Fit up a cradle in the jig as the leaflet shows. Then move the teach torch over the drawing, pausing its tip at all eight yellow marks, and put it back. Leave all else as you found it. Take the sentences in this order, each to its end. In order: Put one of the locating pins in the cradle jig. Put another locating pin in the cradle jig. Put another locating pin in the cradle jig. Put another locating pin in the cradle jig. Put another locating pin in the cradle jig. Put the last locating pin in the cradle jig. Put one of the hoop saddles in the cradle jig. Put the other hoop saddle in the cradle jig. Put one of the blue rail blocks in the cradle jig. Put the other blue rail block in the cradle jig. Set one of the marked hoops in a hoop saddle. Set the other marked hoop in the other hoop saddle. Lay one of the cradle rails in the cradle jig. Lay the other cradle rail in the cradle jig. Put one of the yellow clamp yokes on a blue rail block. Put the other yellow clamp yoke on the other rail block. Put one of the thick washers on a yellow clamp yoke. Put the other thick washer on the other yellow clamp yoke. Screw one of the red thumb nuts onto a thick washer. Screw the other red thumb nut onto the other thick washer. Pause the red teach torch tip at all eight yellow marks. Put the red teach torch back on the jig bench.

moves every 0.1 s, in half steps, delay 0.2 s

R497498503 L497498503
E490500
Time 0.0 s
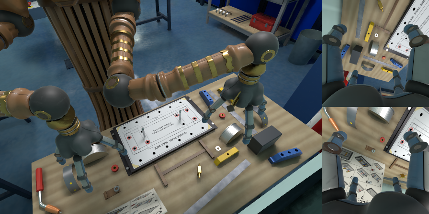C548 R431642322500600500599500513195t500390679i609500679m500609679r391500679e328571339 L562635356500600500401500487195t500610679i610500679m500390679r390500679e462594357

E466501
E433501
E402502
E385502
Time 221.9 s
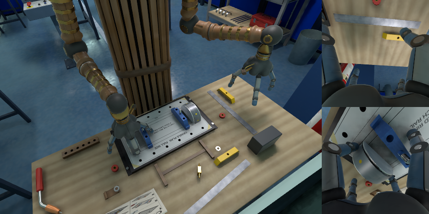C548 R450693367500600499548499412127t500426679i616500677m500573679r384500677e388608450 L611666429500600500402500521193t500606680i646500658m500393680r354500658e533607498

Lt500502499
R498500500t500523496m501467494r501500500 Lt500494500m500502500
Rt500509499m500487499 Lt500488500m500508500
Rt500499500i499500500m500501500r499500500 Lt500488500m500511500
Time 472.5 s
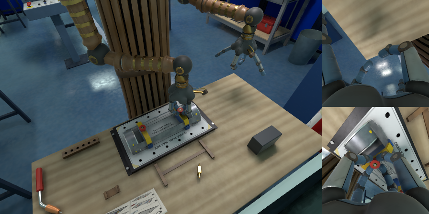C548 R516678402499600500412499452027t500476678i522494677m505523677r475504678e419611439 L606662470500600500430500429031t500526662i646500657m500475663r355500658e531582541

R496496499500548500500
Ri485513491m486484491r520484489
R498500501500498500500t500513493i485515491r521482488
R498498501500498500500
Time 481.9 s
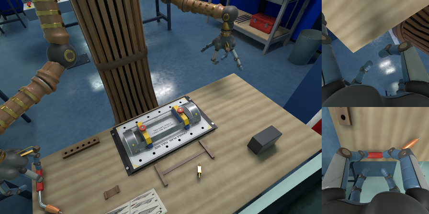C548 R348679318501600501472501404063t500458679i542500679m500541678r459500679e393592409 L584666490500600500423501436031t500526662i646500657m500475663r355500658e506586558

hold
R500498500
hold
hold
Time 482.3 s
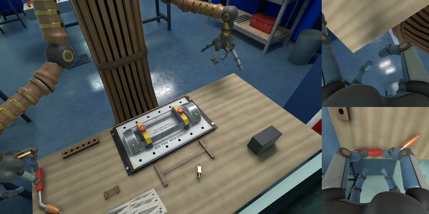C548 R348679317500600500472500404063t500458679i542500679m500541678r459500679e393592409 L585666490500600500423500436031t500526662i646500657m500475663r355500658e506586558

L501500503
hold
hold
hold
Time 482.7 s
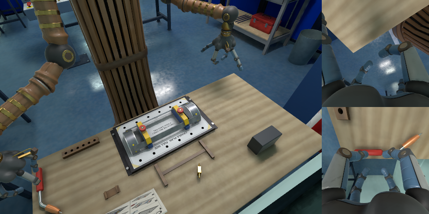C548 R348679317499600500472500404063t500458679i542500679m500541678r459500679e393592409 L585666490500600500423501436031t500526662i646500657m500475663r355500658e506586558

R498516504
R498536504500502500500
R501548503
R502552501
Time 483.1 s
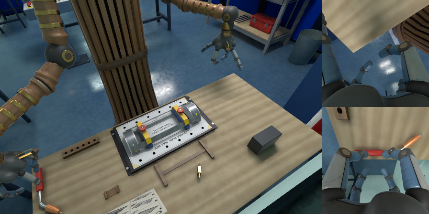C548 R348683317500600500471500404063t500458679i542500679m500541678r459500679e393592408 L585666490500600500423500436031t500526662i646500657m500475663r355500658e506586558

R500552500 L499498502
R499548502
R501540503
R501528503
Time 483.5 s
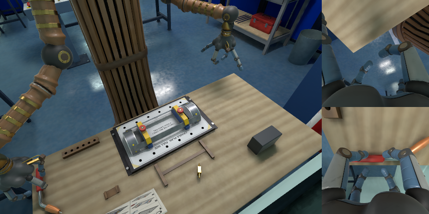C548 R348695317500600500471500404063t500458679i542500679m500541678r459500679e391590405 L585666490500600500423501436031t500526662i646500657m500475663r355500658e506586558

R501514503
hold
R499498502
hold
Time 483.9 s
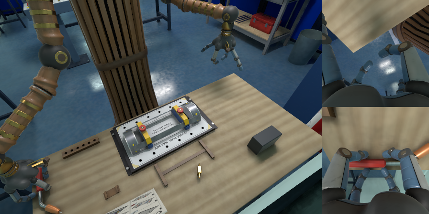C548 R348699317499600500471500404063t500458679i542500679m500541678r459500679e391589403 L585666490500600500423501436031t500526662i646500657m500475663r355500658e506586558

hold
hold
hold
R501498503
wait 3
Rt500505500i495500500m500496500r505500500
hold
Rt500505500m500496500r505500500
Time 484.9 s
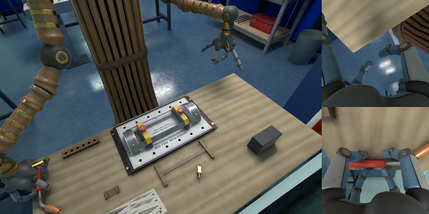C548 R348699317499600500471500404063t500459679i541500679m500541678r459500679e391590404 L585666490500600500423501436031t500526662i646500657m500475663r355500658e506586558

Rt500505500i495500500m500496500r505500500
Rt500505500i495500500m500496500r505500500
Rt500505500i495500500m500496500r505500500
Rt500505500i495500500m500496500r505500500
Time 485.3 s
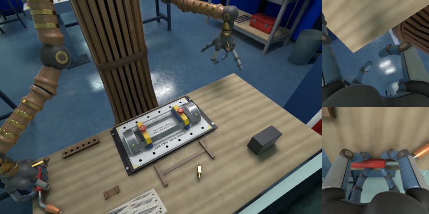C548 R348699317499600500471500404050t500466679i535500679m500536679r466500679e391590404 L585666490500600500423501436031t500526662i646500657m500475663r355500658e506586558

Rt500505500i495500500m500496500r505500500
Rt500500499i495500500m500496500r500499500
Rt500499499i500500499m500496500
R499500502t500506498i494500497m500495498r507499497
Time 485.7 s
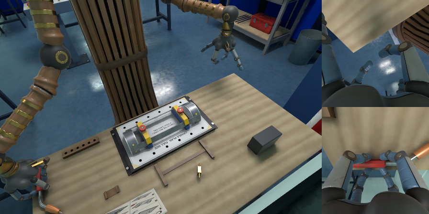C548 R348699317499600500471500404041t500470679i530500679m500531679r470501680e391590404 L585666490500600500423500436031t500526662i646500657m500475663r355500658e506586558

Rt500516494i481501491m500483492r521500490
Rt500523489i470501484m501472484r532500483
Rt500523487i469501481m502469481r534497479
Ri473504483r533493480
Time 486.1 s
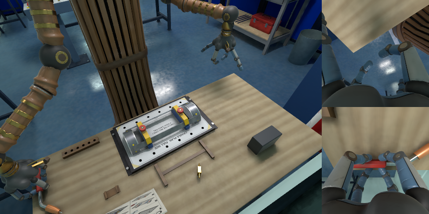C548 R348700317499600500471500404032t500475678i524497677m497527677r473505678e391590404 L585666490500600500423501436031t500526662i646500657m500475663r355500658e506586558

Ri474508485m504473484r531490481
Ri476510485r530488481
R499494502i476511485m505474484
Rr530487481
Ri476512485r530486481
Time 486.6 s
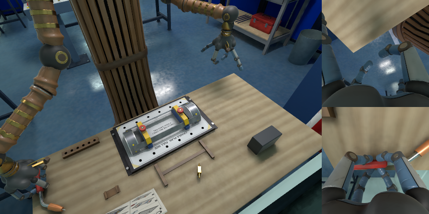C548 R348700317499600500471500404029t500476677i522494676m497525676r475507677e391590404 L585666490500600500423501436031t500526662i646500657m500475663r355500658e506586558

hold
Ri476514485r530484481
R502496501
R502484501i476515485m506473484r530483481
R501472503
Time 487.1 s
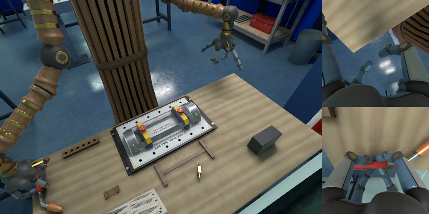C548 R348699317499600500471500404029t500476677i522495676m497525676r475506677e391590404 L585666490500600500423501436031t500526662i646500657m500475663r355500658e506586558

R499462502t499519489i476516485m507473484r530481481
R500458500
R500472500t499519489i476517485m508473484r530480480
hold
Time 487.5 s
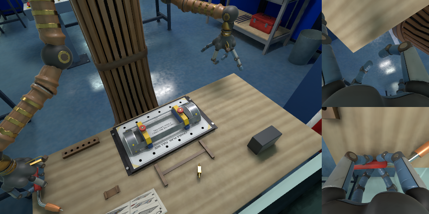C548 R348693317499600500471500404029t500476677i522496676m497525676r475506677e392591407 L585666490500600500423501436031t500526662i646500657m500475663r355500658e506586558

R499498502t499520489i476519485m509473484r531479480
hold
Rt499520488i476520484r531478479
hold
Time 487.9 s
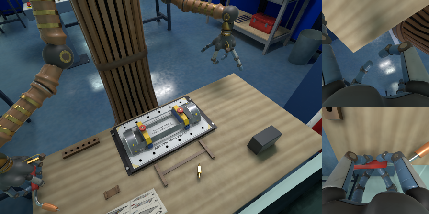C548 R349691317499600500471500404029t500476677i522496676m496525676r475505677e392591407 L585666490500600500423501436031t500526662i646500657m500475663r355500658e506586558

Rt499520488i476520484m511473483
R499500502t499520488
Rt499520488
Rt498520488m512473483
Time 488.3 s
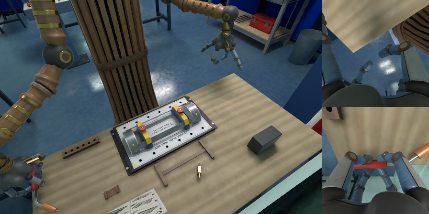C548 R349691317499600500471500404029t500476677i522496676m496525676r475505677e392591407 L585666490500600500423501436031t500526662i646500657m500475663r355500658e506586558

R499496502498502499500t498520488
Rt498520488
R500492504t498520488m513473483e505494496 L499494502
R501480503t498520488e506480494 L499482502e503482499
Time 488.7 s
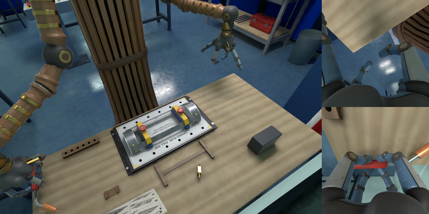C548 R348691317499600500470500404029t500476677i522496676m496525676r475505677e392591407 L585666490500600500423501436031t500526662i646500657m500475663r355500658e506586558

R499464502t498520488e502466496 L499466502e503468499
R499454502t498520488e501460498 L498456504e501460498
R499452502t498520488m514473483e500458500 L498454504e501460498
R499458502t498520488e499458497 L499460502e502462496
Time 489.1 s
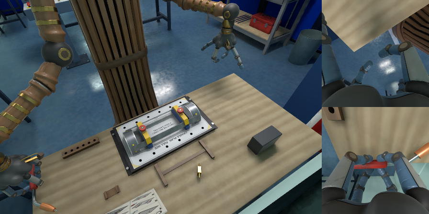C548 R349687317499600500470500405029t500476677i522496676m496525676r475505677e393587407 L585662490500600500423501436031t500526662i646500657m500475663r355500658e506582558

R499470502t498520488e498464495 L501474503e503468495
Rt498520488m515473483 L501490503e502484496
Rt498520488
Rt498520488
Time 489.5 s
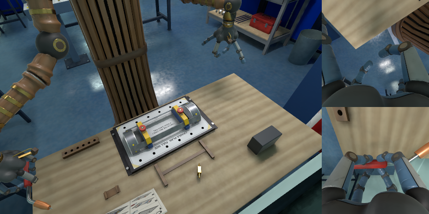C548 R348678317500600500470500405029t500476677i522496676m496525676r475505677e393577406 L585653490500600500423501436031t500526662i646500657m500475663r355500658e506572558

Rt498520488m515473483
Rt497520488
R502496508t497520488m516473483
R515492519501502498500t497520488
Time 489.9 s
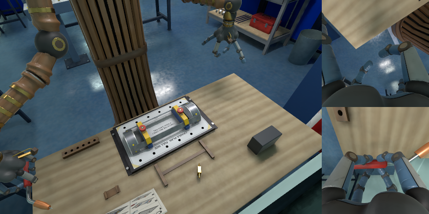C548 R349679317499600500470500405030t500476677i522496676m497525676r475505677e393578406 L585653490500600500423501436031t500526662i646500657m500475663r355500658e506573558

R530488534503506499500t497520488
R541482547504510500500t497520488
R551482561505512498500t497520487m517473482
R562480571507516499500t497520487
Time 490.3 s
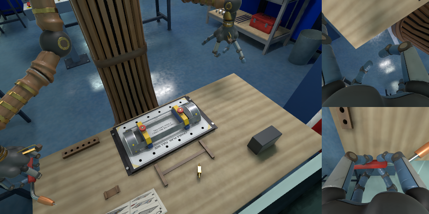C548 R354676324499600502466502406030t500476677i522496676m497525676r475505677e394581416 L585653490500600500423501436031t500526662i646500657m500475663r355500658e506573558

R568478577510518498500t497520488
R570480578511520497500t497520488
R570482578513524498500t497520488
R571482579514524499500t497520488m518473482
